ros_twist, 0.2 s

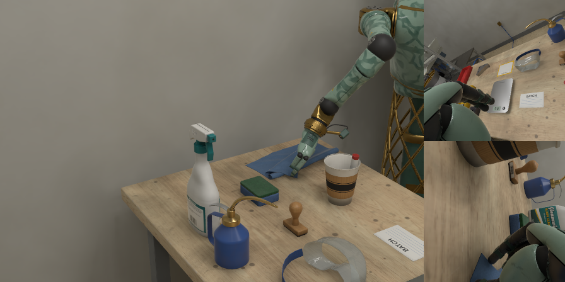R 390 -355 916, -6 -42 -91, 99 -13 0, 13, tips 13 21 104, 13 58 105, 6 36 62. L 378 -37 1297, 0 0 -100, -100 0 0, 81, tips 13 10 103, 18 -89 104, 3 -89 105. Camera 1943 -129 1739, -87 -26 -42, -27 96 -3

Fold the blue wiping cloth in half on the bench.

right_twist: {linear: {x: -0.002, y: 0.002, z: -0.022}, angular: {x: 0.00, y: 0.00, z: 0.00}}
right_gripper: {position: 0.013}
right_thumb: {thumb_x: 0.000, thumb_y: 0.000, thumb_z: 0.000}
right_index: {index_x: 0.000, index_y: 0.000, index_z: 0.000}
right_middle: {middle_x: 0.000, middle_y: 0.000, middle_z: 0.000}
left_twist: {linear: {x: -0.003, y: 0.001, z: 0.001}, angular: {x: 0.00, y: 0.00, z: 0.00}}
left_gripper: {position: 0.081}
left_thumb: {thumb_x: 0.000, thumb_y: 0.000, thumb_z: 0.000}
left_index: {index_x: 0.000, index_y: 0.000, index_z: 0.000}
left_middle: {middle_x: 0.000, middle_y: 0.000, middle_z: 0.000}
